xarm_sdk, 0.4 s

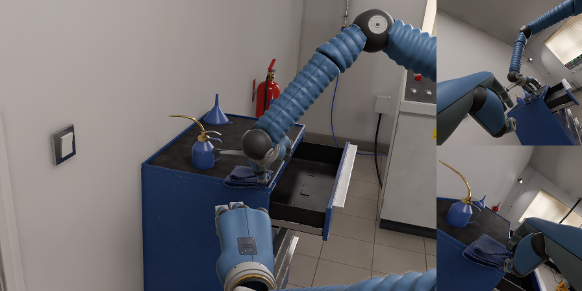R 706 -319 193, 0 -41 -91, 0 -91 41, 54, tips 27 60 197, 37 116 200, 7 164 199, -22 164 194. L 635 169 246, 32 -70 -64, -27 58 -77, 35, tips 26 -45 198, 37 -105 200, 7 -105 199, -22 -106 194. Camera 411 1042 840, 30 -88 -37, -94 -33 4
right.set_servo_cartesian([705.6, -319.3, 192.9, 156.0, 0.1, -0.3])
right.set_gripper_position(300)
right.move_thumb(26.6, 59.6, 196.8)
right.move_index(37.2, 115.7, 199.7)
right.move_middle(7.2, 163.8, 199.4)
right.move_ring(-22.1, 164.3, 193.5)
left.set_servo_cartesian([634.9, 168.8, 246.4, -129.6, 0.0, -155.1])
left.set_gripper_position(191)
left.move_thumb(26.2, -44.6, 197.9)
left.move_index(36.9, -104.9, 200.0)
left.move_middle(7.0, -105.2, 199.2)
left.move_ring(-22.0, -105.6, 194.1)

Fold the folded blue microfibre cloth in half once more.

right.set_servo_cartesian([705.8, -320.4, 195.0, 156.0, 0.0, -0.3])
right.set_gripper_position(301)
right.move_thumb(26.8, 59.5, 196.8)
right.move_index(37.1, 115.7, 199.6)
right.move_middle(7.2, 163.6, 199.7)
left.set_servo_cartesian([634.8, 168.9, 246.5, -129.7, 0.1, -155.1])
left.set_gripper_position(189)
left.move_thumb(26.3, -44.6, 197.9)
left.move_index(36.9, -105.2, 200.0)
